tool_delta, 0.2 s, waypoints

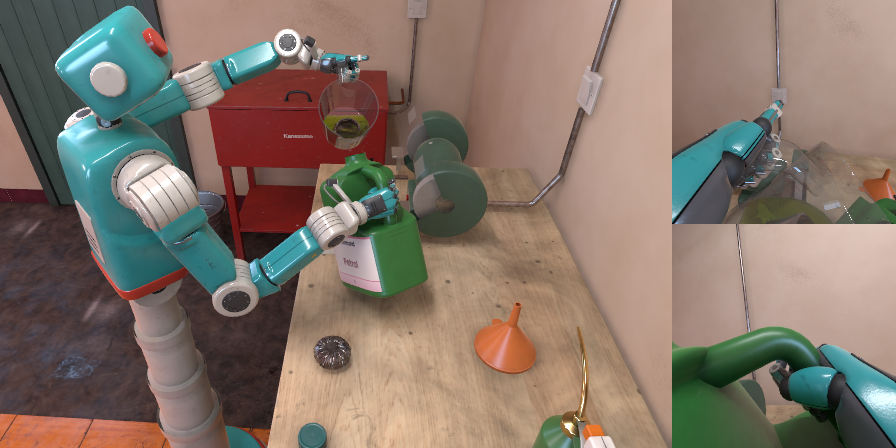R 104 501 784, 45 21 87, 81 -50 -30, 0, tips 24 43 67, 13 23 47, 3 22 47, -6 19 44, -14 19 43. L 40 356 954, 50 55 -67, -85 19 -49, 0, tips 42 -63 52, 14 -25 42, 3 -25 40, -8 -25 38, -19 -29 37. Camera 1657, -1 60 80, 100 1 0

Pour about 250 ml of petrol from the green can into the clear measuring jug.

R501501499501499501500t499504498i502507488m501507489r500508490l500509486 L497500500500505498500t500500500i501498497m500498496r500498497l500500499
